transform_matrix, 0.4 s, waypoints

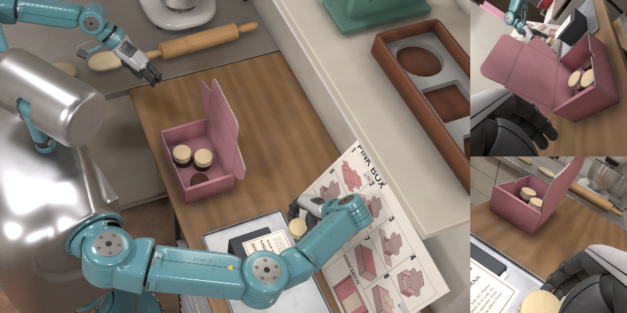R 518 -293 1006, -24 -2 -97, 21 98 -7, 46, tips 15 14 125, 21 75 126, 4 75 126. L 409 291 1061, 30 -6 -95, -35 92 -17, 36, tips 15 -21 124, 21 -72 125, 4 -72 125. Base. Camera -64 -740 2353, 35 44 -83, 83 -55 6
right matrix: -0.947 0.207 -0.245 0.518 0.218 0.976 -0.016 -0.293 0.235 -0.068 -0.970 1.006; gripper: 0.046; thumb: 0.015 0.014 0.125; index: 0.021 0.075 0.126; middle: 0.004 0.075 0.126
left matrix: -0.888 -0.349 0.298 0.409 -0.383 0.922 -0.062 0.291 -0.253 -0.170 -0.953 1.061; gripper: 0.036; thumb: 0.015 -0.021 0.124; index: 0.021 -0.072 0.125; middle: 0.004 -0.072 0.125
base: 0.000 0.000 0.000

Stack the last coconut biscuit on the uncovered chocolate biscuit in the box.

right matrix: -0.945 0.212 -0.248 0.457 0.222 0.975 -0.015 -0.276 0.238 -0.069 -0.969 1.046; gripper: 0.031; thumb: 0.016 0.027 0.123; index: 0.020 0.066 0.124; middle: 0.004 0.070 0.124
left matrix: -0.890 -0.347 0.295 0.409 -0.380 0.923 -0.063 0.291 -0.250 -0.168 -0.954 1.060; index: 0.022 -0.073 0.126; middle: 0.004 -0.073 0.125
